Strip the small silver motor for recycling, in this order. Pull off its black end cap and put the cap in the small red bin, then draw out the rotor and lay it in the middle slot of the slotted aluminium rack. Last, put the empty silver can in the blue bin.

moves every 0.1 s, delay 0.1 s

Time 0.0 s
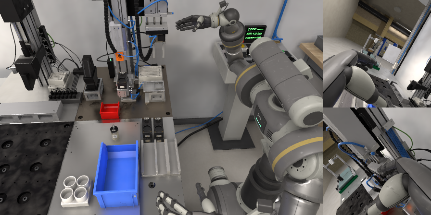C543 R526603488427519435434504575081t513490603i518589604m503589605r489590602l476588586e601667518 L511621311454520587587529539081t513510603i518411604m503411605r489410602l476412586e579694284

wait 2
Ri501500500r500491501l500498501
Rm501500500r500464495l502480506
Ri502500500m502500500r502446473l505455497
Rr502457456l506448473
Rr502480463l503468461 L500500500
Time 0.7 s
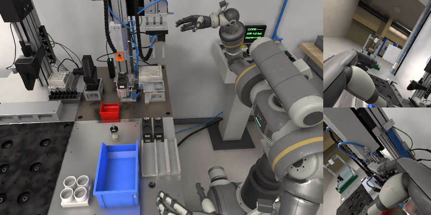C543 R526603488427519435434504575081t513490603i519589604m504589605r489553596l478566591e601667518 L511621311454520587587529539081t513510603i518411604m503411605r489410602l476412586e579694284

Rl502489470
Rl500500486
Ri500499501r500500495l501500495
R502507499500498502500t500503501i500494501m500496500 L498503505t500497501i500503501m500504500r500504500l500503501
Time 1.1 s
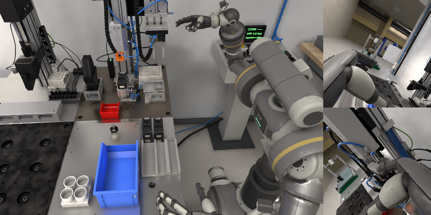C543 R526603488427519435434504575081t513489603i520589604m505589605r491533559l482532553e601667518 L511621311454520587587529539081t513510603i518411604m503411605r489410602l476412586e579694284

R505517498500495505500t500507501i500492501m500493500 L494507512500501499500t500493501i500507501m500507500r500507500l500505503
R506528499501492507500t500510501i500491500m500490500 L489511521500503498500t500490501i500510501m500510500r500510500l500507504
R507538498502489509500t500506501i500499499m500498500 L485515529499504498500t500489500i500511500m500511500r500511500l500506503
R505546496503487509500t500512502i500498499m500494500r500500499l500500499 L483517533499504498500t500494501i500502500m500501500r500506500
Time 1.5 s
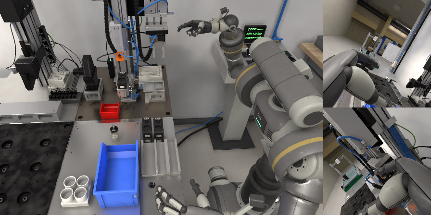C543 R528610487430514430429499570072t513496605i520579607m505583605r491533555l482532550e604679513 L509624317456521588588528537073t513504605i518418606m503417605r489417602l476417588e578695286

R501550492505486509500t500501500i500505499m500498500r500501500l500501500 L482516535500504497500t501478500i500510501m500506500r500504500l500504502
R495550488507486508500t500501499i500500499m500495500 L482517535500504497500t500499500i500501500m500502500l500501500
R489547486509487505500i500498500m500498500 L482518534499504497500t500493500i500504500l500502501e488507517
R483543483511489502500t500500499i500496500 L482519534499504497500t499508499i500498499m500501500r500501500e488508518
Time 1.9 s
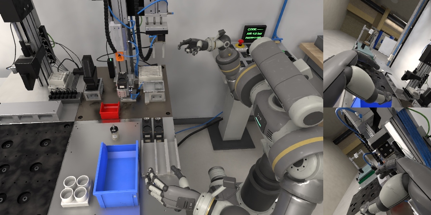C543 R529631484444511418417484554065t513502605i520580606m505578605r492534555l482533550e607702494 L501631332463523590592525531049t513488605i518427606m503424605r490424602l477422591e574698291

R476541480512490501500t500516500i500492500m500492499r500500499l500500499 L483520535499504498500e489508518
R471538476513492499500t500501500i501500500m500499500r500499500l500499500 L483521535499504498500e490509519
R467533472514494496500i500501500m500501500 L483521536500504497500
R464527471515495494500 L484521536500504497500
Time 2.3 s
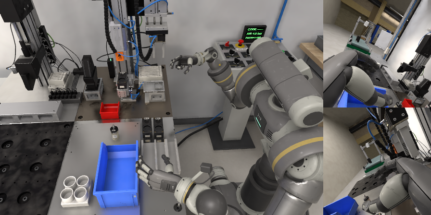C543 R519650474457525413410475537051t513509605i520574606m505573605r492534555l482533550e606707488 L493640348470526592594522525057t512495605i518426605m503425605r490425602l477423591e569702300

R462524473516497494500 L484521535499504497500
R460521474516499493500 L484520534499504497500
R459517473516500492500 L484516532499504498500
R459514472516500491500e457473521 L486512526500503498500
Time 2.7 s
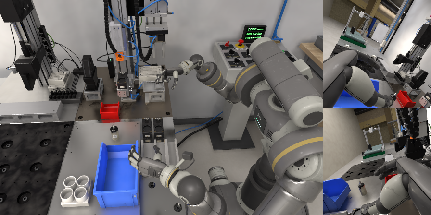C543 R503662462466549420406476526061t513503604i520576606m505576605r492533556l482532550e597702495 L486650364477528593597517519058t512496604i518426605m503425605r490425602l477423591e565704308

R458512471516501491500e450473515 L490510517500502498500
R457510471516502491500e444474507 L494506509
R457508472516503491500e440477495
R456506473516504491500e438481482
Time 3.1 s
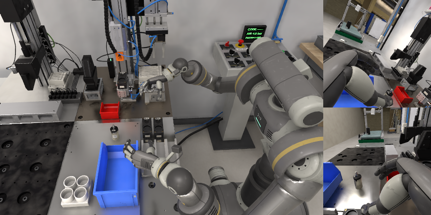C543 R484669449474571434403484520061t513503604i520576606m505576605r492533556l482532550e576690501 L482654372481528594598515515058t512496604i518426605m503425605r490425602l477423591e561705314

R455505472516504491500e438484472 L501500500
R456505471515504491500e440484465 L500501500
R457503471515505491500e445482461
R462501475514504492500e454480462
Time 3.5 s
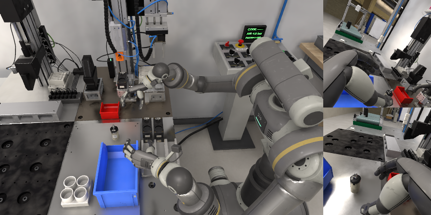C543 R465673437483588455403492522061t513503604i520576606m505576605r492533556l482532550e549683490 L482654372481528594598515515058t512496604i518426605m503425605r490425602l477423591e562705314

R468502480512503494500e465481467
R472503484510503495500e473483470
R475503484509503495500
R483502487506502496500
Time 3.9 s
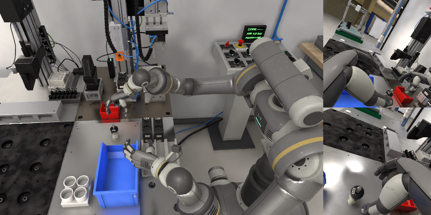C543 R450675428491596473403498526061t513503604i520576606m505576605r492533556l482532550e532674475 L482654372481528594598515515058t512496604i518426605m503425605r490425602l477423591e562705314

hold
R499500500
hold
Rt500501500i500501500
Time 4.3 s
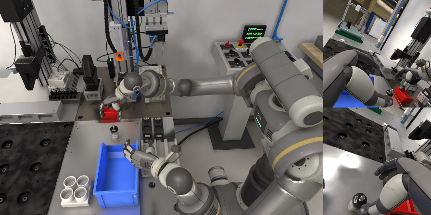C543 R446675425494597478404501528061t513503604i520576606m505576605r492533556l482532550e528671469 L482654372481528594598515515058t512496604i518426605m503425605r490425602l477423591e562705314

R500505499t500502500i500498500m500497500
R501513499t500506500i500499500
R501521498t500516499i500494500m500493499r500501498l500501498
R501526497501501500500t500501500i500499500m500499500r500501500l501500500
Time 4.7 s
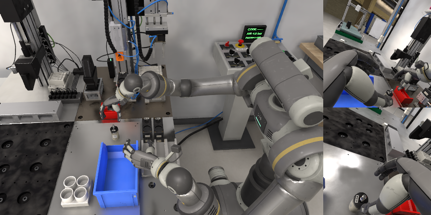C543 R446678424494597478404500528058t513505604i520575606m505574605r492533556l482532550e529672469 L482654372481528594598515515058t512496604i518426605m503425605r490425602l477423591e562705314

R500526497t500496500i500499499
R499522498i500501500r500500501l500500501e505513498
R500518499e505511498
R501515500m500501500
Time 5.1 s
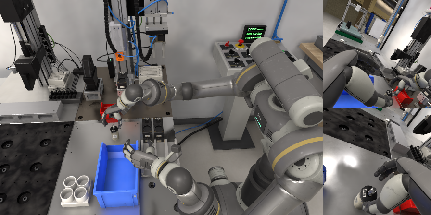C543 R446689423494598479404500529054t513506604i520573605m505573605r492534555l482533550e531678469 L482654372481528594598515515058t512496604i518426605m503425605r490425602l477423591e562705314

R501509500
hold
hold
hold
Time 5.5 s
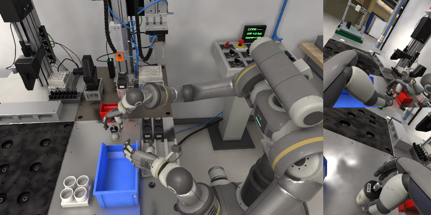C543 R446693423494598479404500529056t513505604i520574606m505574605r492534556l482533550e532680469 L482654372481528594598515515058t512496604i518426605m503425605r490425602l477423591e562705314

hold
R501499501
R501498501
hold
hold
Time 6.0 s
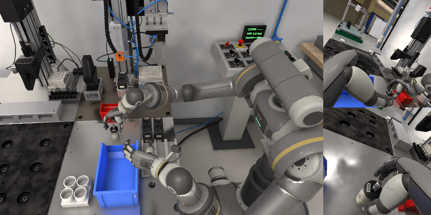C543 R447693423494598479404500528056t513505604i520574606m505574605r492534556l482533550e532679469 L482654372481528594598515515058t512496604i518426605m503425605r490425602l477423591e562705314

hold
Rt500504500i500498500m500497500
Rt500508500i500494500m500493500
Rt500511500i500491500m500490500
Rt500511500i500490500m500489500
Rt500511500i500489500m500489500
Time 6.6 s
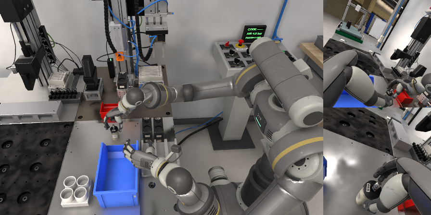C543 R447693423494598479404500529043t513512604i520568606m505567605r492534556l482533550e532679470 L482654372481528594598515515058t512496604i518426605m503425605r490425602l477423591e562705314

Rt500502500i500494500m500495500
Rt500496500i500494500m500501500
Rt500506499i500497499m500498499
Rt501515497i500495498m500494498r500500497l501500498
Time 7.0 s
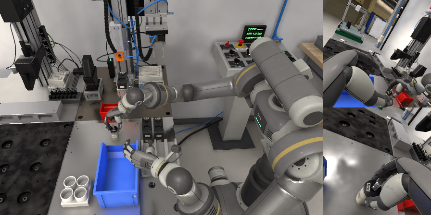C543 R447693423494598479404500529032t513515605i520560606m505560605r492534556l482533550e532679470 L482654372481528594598515515058t512496604i518426605m503425605r490425602l477423591e562705314

Rt501519496i499495498m500492498
Rt501513497m500495499
Rt501513497i499493499m500493498r500500498l501500498
Rr500500498
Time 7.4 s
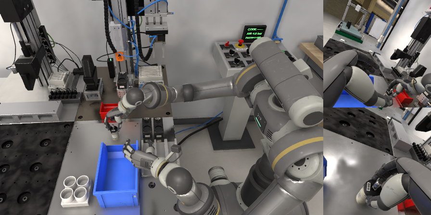C543 R447693423494598479404500529029t513518604i520560605m505559605r492534552l483533547e532679470 L482654372481528594598515515058t512496604i518426605m503425605r490425602l477423591e562705314

Rt501514497i499492499r500500498l500500498
R500494500r500500498l500500498
R500484500i499492498r500500498
R501473499499499501500t502515497r500500498l500500498
R502465499t502516496m500492498r500500498
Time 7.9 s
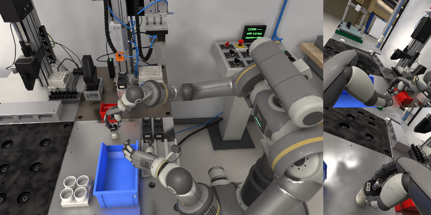C543 R447688423494598479404500528029t513518604i520560606m505559605r492534550l482533545e532678470 L482654372481528594598515515058t512496604i518426605m503425605r490425602l477423591e562705314

R505462496497499500500t502518495i499491498m499491497r500501498l500501499e492487497
R510462492495499501500l500501499e494491497
R516467487493498501500e498495499
R520472484490496502500r500501499l500501499e501500500
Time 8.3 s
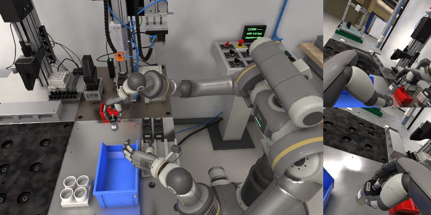C543 R450672420493596473404500527028t513518604i520560605m505559605r492534548l482534544e529673469 L482654372481528594598515515058t512496604i518426605m503425605r490425602l477423591e562705314

R523478480488495503500e503507501
R525484478487495502500e505512500
R526487477486496502500
R528487476485495503500
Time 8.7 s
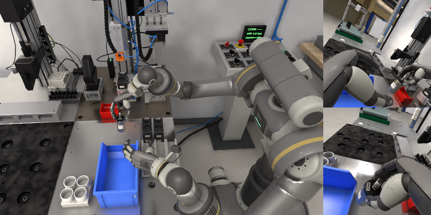C543 R460663411492589455402501520028t513518604i520560606m504559605r492535547l482535543e530675469 L481654372481528594598515515058t512496604i518426605m503425605r490425602l477423591e562705314

R529489477485495503500 L499502505
R528491478487496502500 L495506513
R523493481489496502500e507515493 L493511520
R516494486492497501500e505513493 L492514524
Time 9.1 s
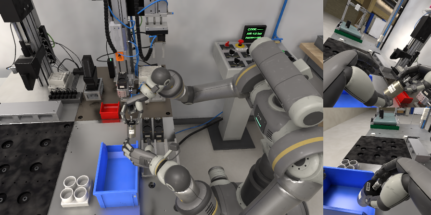C543 R473658400492577437401500513028t513518604i520560606m504559605r492535547l482535543e533682468 L480656376481528594598515515058t512496604i518426605m503425605r490425602l477423591e561705316

R509496492495498501500 L493516526
R503499497 L493515526e498502510
L494512523e497499502
L497508517
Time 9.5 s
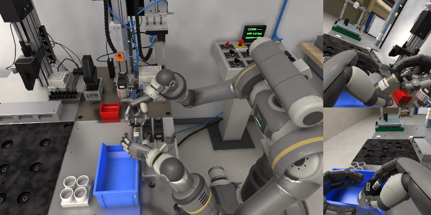C543 R476657397492573432401500511028t513518604i520560606m504559605r492535547l482535543e535686466 L477662387481528594598515515058t512496604i518426605m503425605r490425602l477423591e561707322

L499505511
hold
L500501501
hold
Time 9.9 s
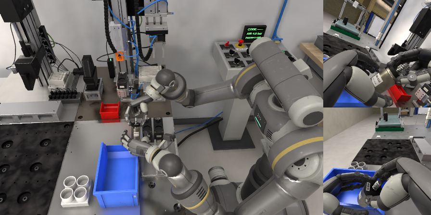C543 R476657397492573432401500511028t513518604i520560606m504559605r492535547l482535543e535685466 L476664391481528594598515515058t512496604i518426605m503425605r490425602l477423591e560707324

hold
Rt501524493i499487497m501488496r499501500 Lt500497500i500504500m500503500r500504500l500503501
Rt502526491i499486496 Lt500493500i500507500m500507500r500507500l500507501
Rt502527491i498485496m500487495 Lt500490500i500510500m500510500r500510500l500510500
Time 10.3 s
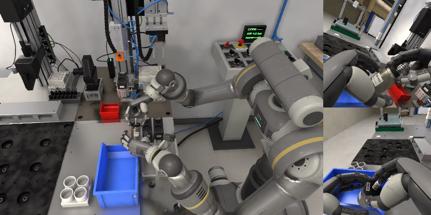C543 R476657397492573432401500511028t512518604i520559606m505559605r492536547l482535543e535685466 L476664391481528594598515515055t512495604i518428605m503427605r490427602l477425592e560707324

Lt500489500i500511500m500511500r500511500l500510500
Lt500489500i500511500m500511500r500511500l500510499
Lt500490500m500510500l500507500
Lt500501500i500502500m500505500r500505500
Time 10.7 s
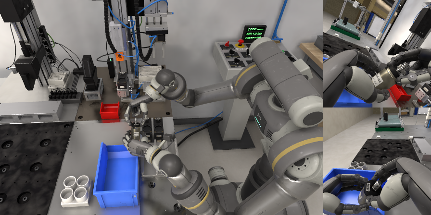C543 R476657397492573432401500511028t512518604i519559605m505558605r491536547l482535543e535685466 L476664391481528594598515515031t512483605i518440605m503440606r490440602l477438592e560707324

Lt501495499i500503499m500501499r500501500l500505500
Lt501484496i500508498m500503498r500502499
Lt502474492i500512497m500505498r500503499
Lt502473491i499514496m500507498
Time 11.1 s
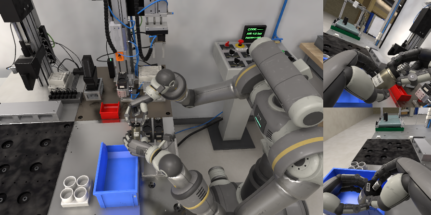C543 R476657397493573432401500511028t512519604i519559606m505558605r491536547l482535543e535685466 L476664391481528594598515515029t513483605i518441605m503441605r489441602l477444592e560707324

Lt502473491i499515496m500508498l500501500
Ll500502500
hold
R501497501 Ll500501500
R501492503t504527491
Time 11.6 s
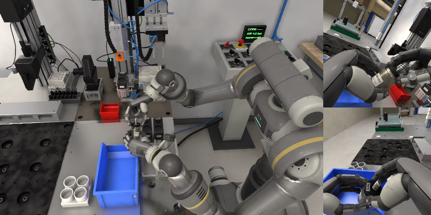C543 R476657397493573432401500511028t512519604i519559606m505558605r491536547l482535543e535685466 L476664391481528594598515515028t513482604i517441605m503441605r489441602l477446592e560707324

R502486506
R502479510
R498480516501502499500
R491487522502505498500
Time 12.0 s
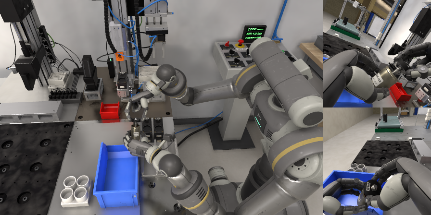C543 R477651399492573432401500511028t513519604i519559606m505558605r491536547l482535543e533682467 L476664391481528594598515515028t513482604i517441605m503441606r489441602l477446592e560707324

R483501528503508498500e501494509
R477517532505511497500e506501510
R474527532506513496500e507503511
R473530530507514497500e506503509 Lt500474491m501508497r501504499
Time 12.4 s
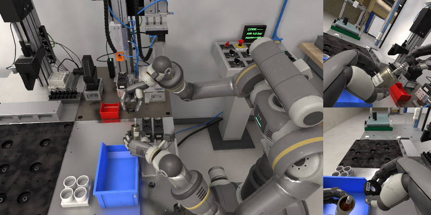C543 R470651411487577437403502522028t513519604i519559606m505558605r491536547l482535543e533679472 L476664391481528594598515515028t513482604i517441605m503441606r489441602l477446592e560707324

R473530528507514497500
R472529528507514497500
R471529530506514497500
R471529530506514496500
